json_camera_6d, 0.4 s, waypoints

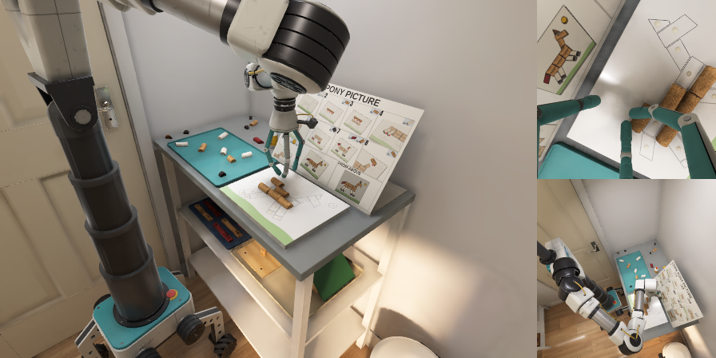R 45 -20 923, 1 85 53, -78 34 -53, 33, tips 0 -46 199, 9 5 200, -10 5 200. Base. Camera 532, 0 -84 -55
{"arm": {"position": [0.045, -0.020, 0.923], "rotation": [0.630, 0.408, -0.660, -0.776, 0.342, -0.529], "gripper": 0.033, "thumb": [0.000, -0.046, 0.199], "index": [0.009, 0.005, 0.200], "middle": [-0.010, 0.005, 0.200]}, "base": [0.000, 0.000, 0.000]}

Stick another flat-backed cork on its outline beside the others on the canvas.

{"arm": {"position": [0.039, -0.005, 0.928], "rotation": [0.628, 0.423, -0.653, -0.778, 0.346, -0.524], "gripper": 0.032, "thumb": [0.000, -0.046, 0.199], "index": [0.009, 0.005, 0.200], "middle": [-0.010, 0.005, 0.199]}, "base": [0.000, 0.000, 0.000]}
